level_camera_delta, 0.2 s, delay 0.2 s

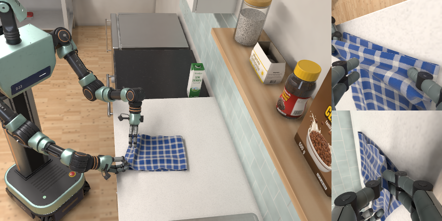R -77 1250 949, 82 46 33, -43 89 -16, 0, tips 0 -7 146, 12 2 146, -12 5 149. L -49 1246 1099, 2 86 -50, 6 50 86, 73, tips 0 40 145, 12 -50 147, -12 -50 147. Camera 2194, 6 68 73, 100 -9 0

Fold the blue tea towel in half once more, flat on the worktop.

R499500492499500501500t500518491i500487493m500483491 L504516508504531485545t500547490i500500500m500500500
